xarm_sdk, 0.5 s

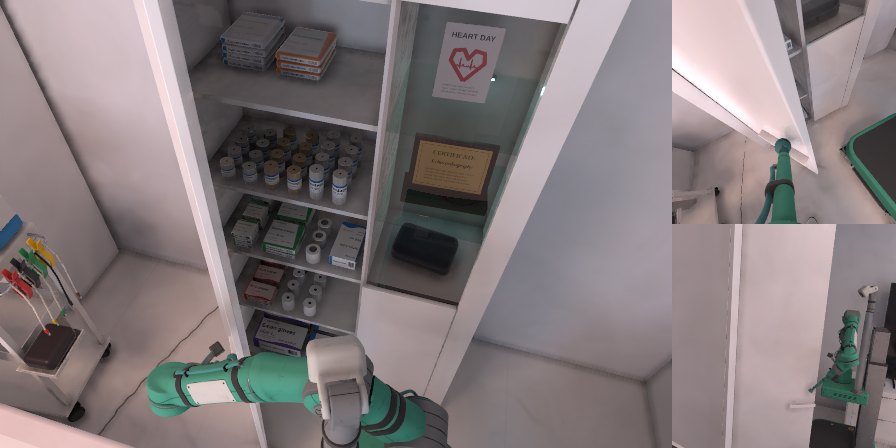R 222 513 837, 64 -5 -77, -28 -95 -17, 40. Camera -277 130 1995, 66 17 -73, 27 -96 3
arm.set_servo_cartesian([221.9, 513.4, 837.4, -167.6, -38.2, -24.2])
arm.set_gripper_position(850)

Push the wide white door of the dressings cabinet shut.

arm.set_servo_cartesian([299.8, 418.7, 843.4, -168.5, -43.1, -25.1])
